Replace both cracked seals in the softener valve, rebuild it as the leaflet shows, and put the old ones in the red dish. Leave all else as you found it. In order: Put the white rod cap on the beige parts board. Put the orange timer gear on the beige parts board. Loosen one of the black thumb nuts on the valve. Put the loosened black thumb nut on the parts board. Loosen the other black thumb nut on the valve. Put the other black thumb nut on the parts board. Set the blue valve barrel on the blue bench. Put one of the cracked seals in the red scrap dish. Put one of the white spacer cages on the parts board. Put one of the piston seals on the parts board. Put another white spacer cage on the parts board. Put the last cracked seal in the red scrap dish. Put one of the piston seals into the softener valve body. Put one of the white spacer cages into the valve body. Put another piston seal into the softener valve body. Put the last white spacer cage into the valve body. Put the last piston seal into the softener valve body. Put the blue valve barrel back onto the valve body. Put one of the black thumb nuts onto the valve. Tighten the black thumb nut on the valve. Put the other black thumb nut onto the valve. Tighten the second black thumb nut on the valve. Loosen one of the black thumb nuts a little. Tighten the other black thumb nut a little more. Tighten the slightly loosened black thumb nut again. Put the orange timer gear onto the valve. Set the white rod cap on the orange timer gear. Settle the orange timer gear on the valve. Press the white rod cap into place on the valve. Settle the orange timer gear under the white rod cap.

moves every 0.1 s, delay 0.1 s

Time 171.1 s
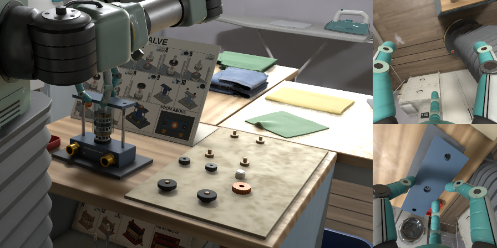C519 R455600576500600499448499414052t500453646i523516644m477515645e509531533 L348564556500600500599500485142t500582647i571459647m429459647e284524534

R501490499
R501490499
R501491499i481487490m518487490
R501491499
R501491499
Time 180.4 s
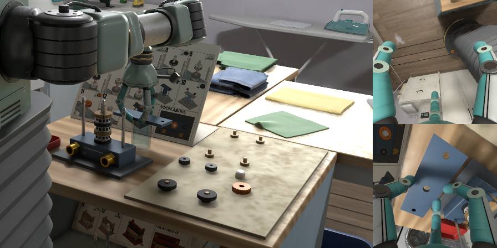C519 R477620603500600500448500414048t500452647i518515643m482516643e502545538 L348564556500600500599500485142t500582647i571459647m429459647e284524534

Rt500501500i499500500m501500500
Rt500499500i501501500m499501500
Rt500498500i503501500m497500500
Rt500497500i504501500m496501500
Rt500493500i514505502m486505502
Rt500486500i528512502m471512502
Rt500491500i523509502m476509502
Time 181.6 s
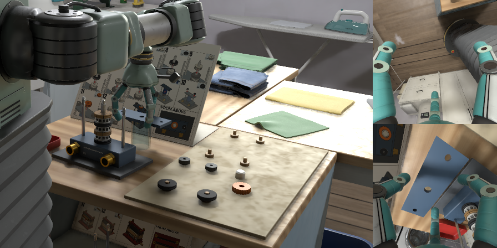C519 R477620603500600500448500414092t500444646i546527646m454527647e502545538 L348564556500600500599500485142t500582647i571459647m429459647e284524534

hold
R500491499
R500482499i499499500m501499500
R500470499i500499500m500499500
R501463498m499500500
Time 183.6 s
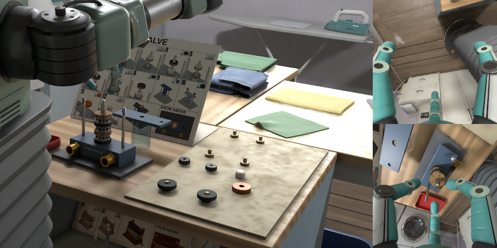C519 R457595579500600501448501414052t500463646i528516646m472516645e509528532 L348564556500600500599500485142t500582647i571459647m429459647e284524534

R499515497
R500509498
hold
hold
hold
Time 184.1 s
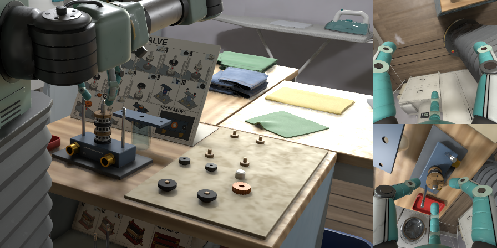C519 R457600579500600500448500414060t500462647i533519646m467519646e509531533 L348564556500600500599500485142t500582647i571459647m429459647e284524534

R501503499
R501508499t500501500i499500500m501500500
R501514499t500505499i494497499m506497499
R500517498t500502500i499499500m501499500
R500517497t500506499i493496499m507496499
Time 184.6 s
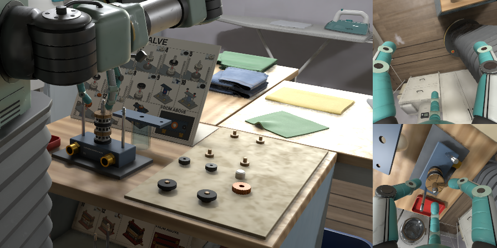C519 R457603579500600500448500414054t500465646i530518646m470518646e509532533 L348564556500600500599500485142t500582647i571459647m429459647e284524534

R500516497t500499501i502501501m498501501
R500512498
R500508498
R500504499t500499500i501501500
hold
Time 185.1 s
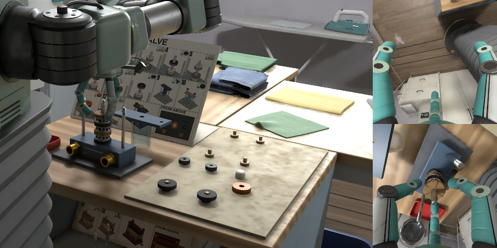C519 R456610578500600500448500414056t500464647i531518647m469518647e509537533 L348564556500600500599500485142t500582647i571459647m429459647e284524534

hold
hold
Rt500505500i496498500m504498500
Rt500506500i496497500m505497500
Rt500506500i496497500m505497500
Rt500506500i496497500m505497500
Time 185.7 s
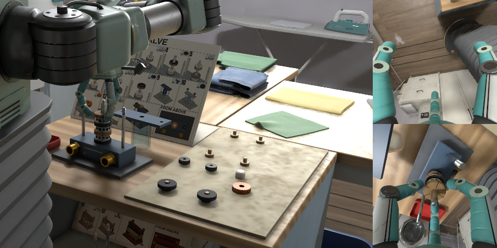C519 R456610579500600500448500414046t500470647i528516647m473516647e509537533 L348564556500600500599500485142t500582647i571459647m429459647e284524534

Rt500506500i496498500m505497500
Rt500501500i496498500m505497500
Rt500500499i499500500m505497500
Rt500506498i496497498m504497498
Rt500511497i491495497m509495496
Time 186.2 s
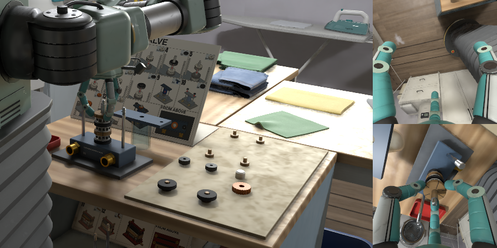C519 R456610579500600500448500414040t500472647i525514647m477513647e509537533 L348564556500600500599500485142t500582647i571459647m429459647e284524534

Rt500511497i489494496m510495496
Rm509495496
Rm510494496
hold
Ri489494496
Rt500510496m511494495
Rt500512496i488493495m512493495
Rt500513495i486492494m514492494
R500497498
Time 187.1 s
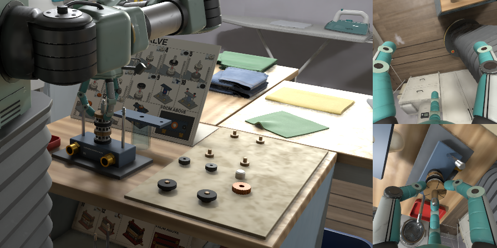C519 R456610579500600500448500414037t500474647i524514646m477513647e509537533 L348564556500600500599500485142t500582647i571459647m429459647e284524534

R500496498
R500495498
R500494498
R500492497
R500491497
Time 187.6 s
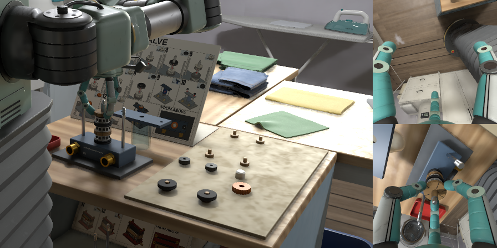C519 R456608579500600500448500414037t500474647i524514646m477513647e509536533 L348564556500600500599500485142t500582647i571459647m429459647e284524534

R500491497
R499492498
R499491498
R500491498
R500491498
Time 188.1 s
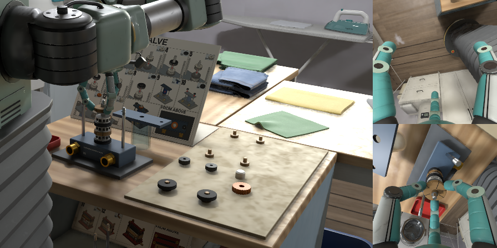C519 R456605579500600500448500414037t500474647i524514646m477513647e509534533 L348564556500600500599500485142t500582647i571459647m429459647e284524534

R500492498
R500492498
R500492497
R500491497
R500491497
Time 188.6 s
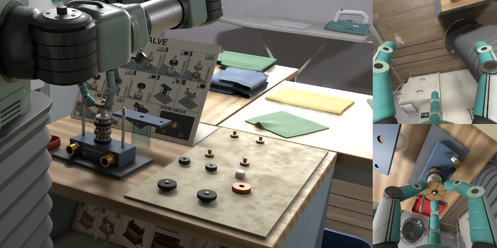C519 R457603579500600500448500414037t500474647i524513646m477513647e510533533 L348564556500600500599500485142t500582647i571459647m429459647e284524534

R500491497
R500491498
R500492499
R500493500
R500493499
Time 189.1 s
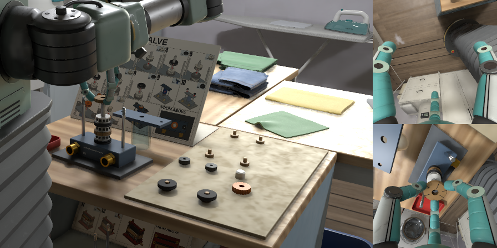C519 R456599578500600500448500414037t500474647i524514646m477513647e509531532 L348564556500600500599500485142t500582647i571459647m429459647e284524534

R501493499
R501492498
R501492498
R501494498i487491494m514493493
hold
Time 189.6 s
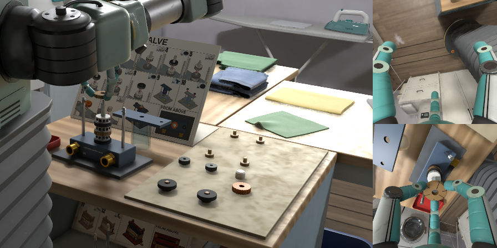C519 R456597578500600500448500414037t500474647i524514646m477513647e509529532 L348564556500600500599500485142t500582647i571459647m429459647e284524534

hold
hold
R492498500
R481496501
R468495503
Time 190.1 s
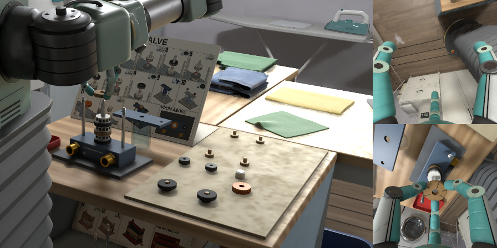C519 R454596579500600500448500414037t500474647i525513646m478513646e508529533 L348564556500600500599500485142t500582647i571459647m429459647e284524534

R460495504
R455497505
R455500505
R456505504
R458509503i485492494m513492495
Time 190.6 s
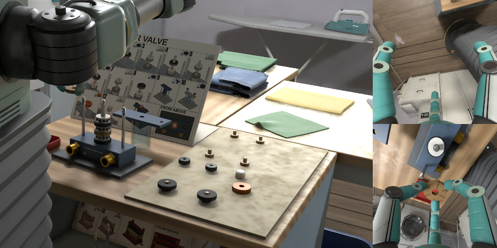C519 R434596580500600500448500414037t500474647i525513646m478513646e493529541 L348564556500600500599500485142t500582647i571459647m429459647e284524534

R459515502
R460520501
R460524501
R461526500
R463526501
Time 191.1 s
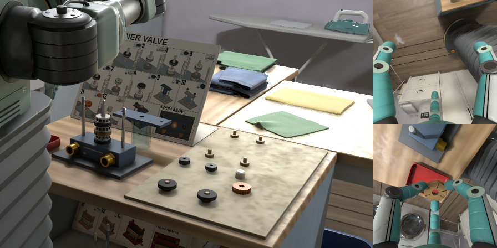C519 R416606581500600500448500414037t500474647i524514646m477513646e477536547 L348564556500600500599500485142t500582647i571459647m429459647e285524534

R466527500
R472530500
R478534499
R486538499
R492541498
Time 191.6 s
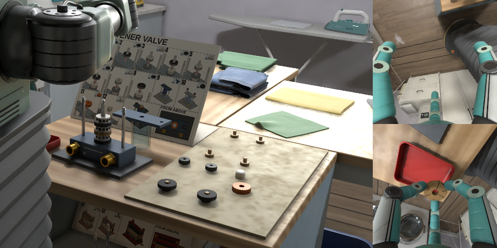C519 R404619581500600500448500414037t500474647i524514646m477513646e466544549 L348564556500600500599500485142t500582647i571459647m429459647e285524534

R497540498
R500536497
R501528498
R502520498
R501511498
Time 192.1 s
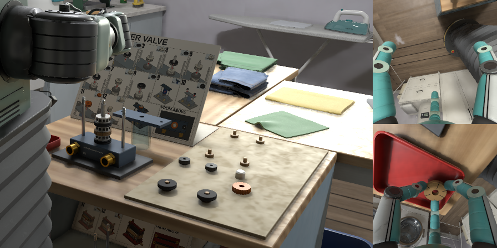C519 R402636580500600500448500414037t500474647i524514646m477513646e463557549 L348564556500600500599500485142t500582647i571459647m429459647e285524534

hold
hold
hold
Rt500509497i489494496m510493496
Rt500503499i496498499m504498499
Rt500499500i501500500m499500500
